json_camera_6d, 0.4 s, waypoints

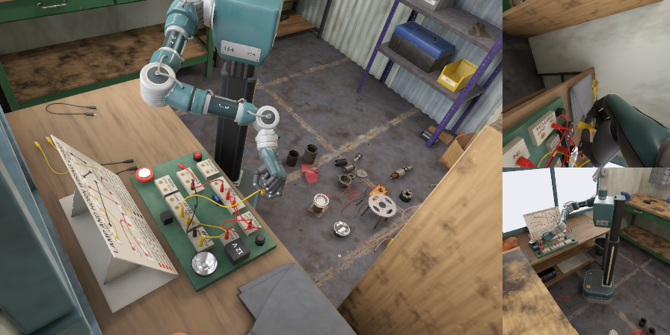R 29 82 1091, -51 84 15, 78 53 -33, 1, tips 17 35 106, 19 56 107, 6 45 63, -10 43 56, -22 42 51. Base. Camera 1791, 14 -66 -74
{"arm": {"position": [0.029, 0.082, 1.091], "rotation": [0.360, 0.050, 0.932, 0.779, 0.533, -0.330], "gripper": 0.001, "thumb": [0.017, 0.035, 0.106], "index": [0.019, 0.056, 0.107], "middle": [0.006, 0.045, 0.063], "ring": [-0.010, 0.043, 0.056], "little": [-0.022, 0.042, 0.051]}, "base": [0.000, 0.000, 0.000]}

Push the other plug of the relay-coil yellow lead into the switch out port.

{"arm": {"position": [-0.005, 0.107, 1.104], "rotation": [0.212, 0.292, 0.933, 0.767, 0.541, -0.344], "gripper": 0.000, "thumb": [0.018, 0.043, 0.102], "index": [0.021, 0.048, 0.102], "middle": [0.006, 0.045, 0.063], "ring": [-0.010, 0.043, 0.056], "little": [-0.021, 0.041, 0.051]}, "base": [0.000, 0.000, 0.000]}
